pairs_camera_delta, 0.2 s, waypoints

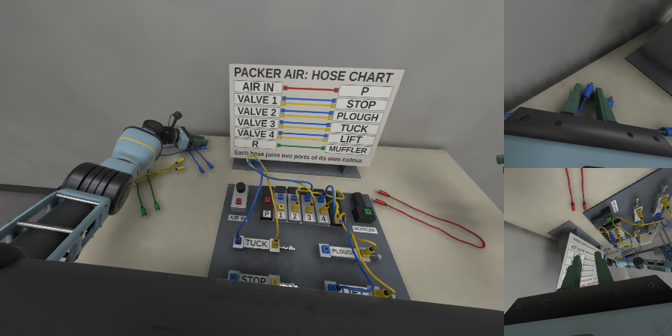R 551 -8 361, -67 19 72, -43 69 -58, 25. L -223 -125 769, 68 2 73, 56 63 -53, 25. Base. Head 5 50. Camera 522, 0 -64 -76

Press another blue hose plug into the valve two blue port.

R: position x=+0 y=+0 z=+0 | L: position x=+0 y=+1 z=+1 rotation rx=+0.0 ry=-0.4 rz=+0.3 grip=-25 | base forward=+0 left=+0 turn_left=+0.0
